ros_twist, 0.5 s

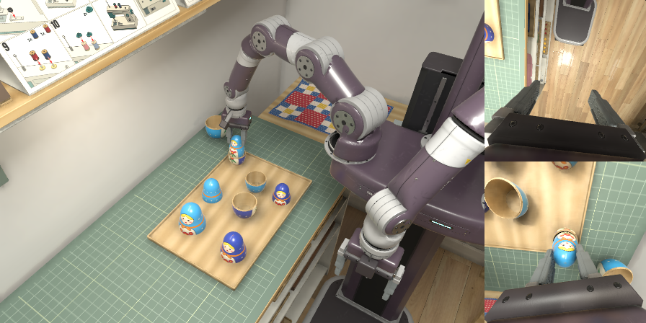R -59 -618 109, 0 0 -100, 30 -96 0, 41. L 348 -29 299, 0 0 -100, 0 100 0, 94. Base. Camera 862 0 1071, -60 -39 -69, -55 84 0

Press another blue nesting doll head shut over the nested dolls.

right_twist: {linear: {x: 0.001, y: 0.000, z: -0.042}, angular: {x: 0.00, y: 0.00, z: 0.00}}
right_gripper: {position: 0.031}
left_twist: {linear: {x: 0.000, y: 0.000, z: 0.000}, angular: {x: 0.00, y: 0.00, z: 0.00}}
left_gripper: {position: 0.094}
cmd_vel: {linear: {x: 0.000, y: 0.000}, angular: {z: 0.000}}
